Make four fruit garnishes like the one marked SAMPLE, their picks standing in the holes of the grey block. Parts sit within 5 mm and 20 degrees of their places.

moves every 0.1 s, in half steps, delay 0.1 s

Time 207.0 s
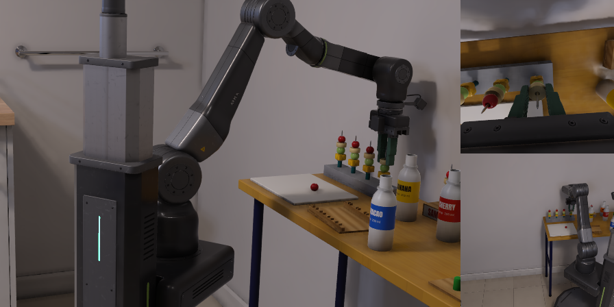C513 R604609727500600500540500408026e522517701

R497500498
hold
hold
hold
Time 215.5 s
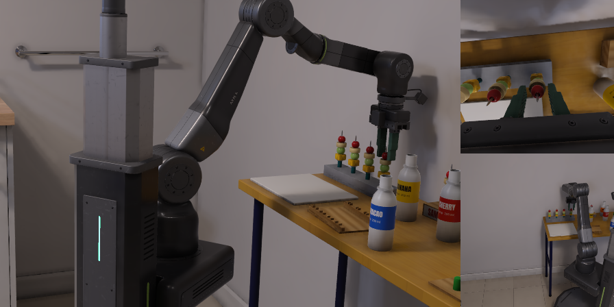C513 R604606727500600500540500409031e521516700

hold
hold
hold
R489496495
R478494491
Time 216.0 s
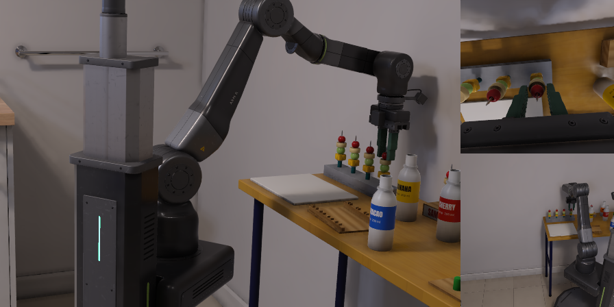C513 R603605726500600500540500409031e520516700

R465492485
R458492480500500500503
R452492479500498500500
R451496481500496500508
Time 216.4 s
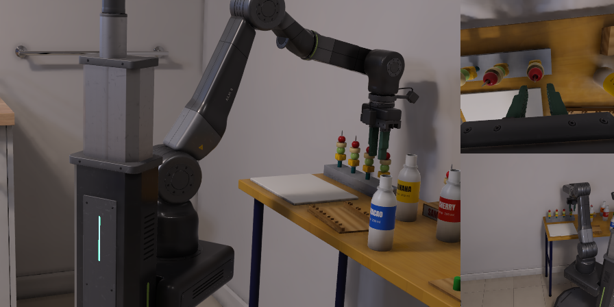C513 R596604723500600500541500409034e513511696

R449498484500494500500
R444498488500494500506
R440496493500494500500
R437496498500494500505
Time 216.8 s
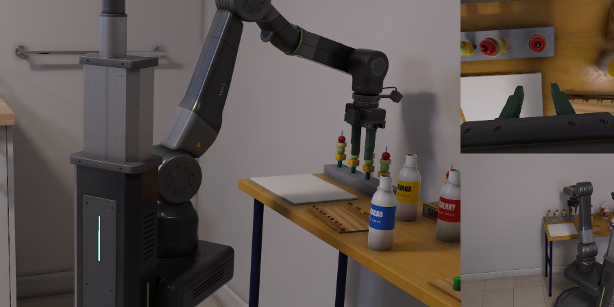C513 R584604720500600500545500411045e504507693

R436498504500494500500
R434500508500494500506
R430500513499492502500
R427498518500492500505
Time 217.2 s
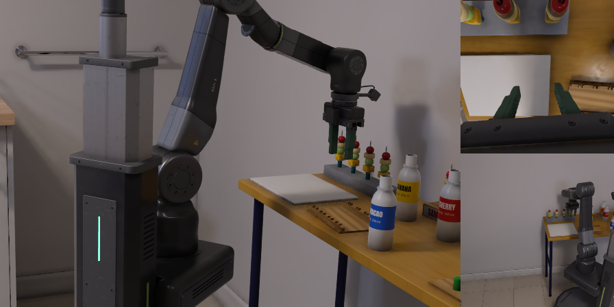C513 R571604722500600500549500413056e495503690

R422496522500494500500
R418496524500494500506
R416498527500494500500
R414500531500492500506
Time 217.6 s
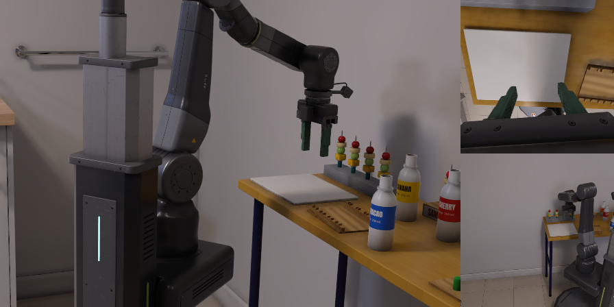C513 R552604728501600500554499416073e484501686

R411500536499492502500
R409498539501494503505
R405498542502494501500
R407500543502494501500
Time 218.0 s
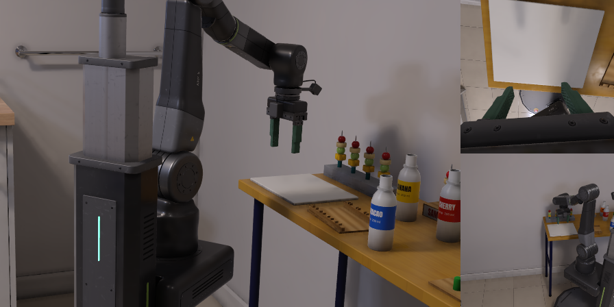C513 R535604736501600500558499418078e475499681

R423500539500494500500
R447500528
R471500515501498503500
R492500505501500503506
